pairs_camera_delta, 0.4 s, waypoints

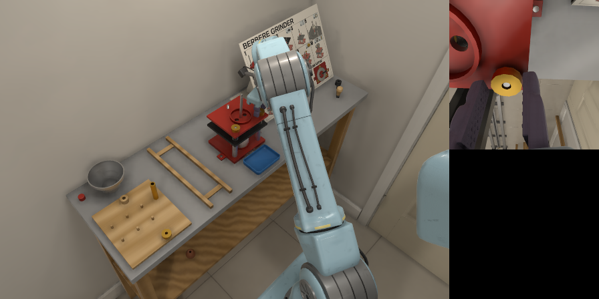R 122 -140 1140, 0 67 74, 53 -63 57, 35. Base. Camera 1705, 0 -67 -74

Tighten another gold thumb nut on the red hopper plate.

position x=-14 y=-1 z=+0 rotation rx=+0.1 ry=-35.0 rz=-38.7 | base forward=+0 left=+0 turn_left=+0.0
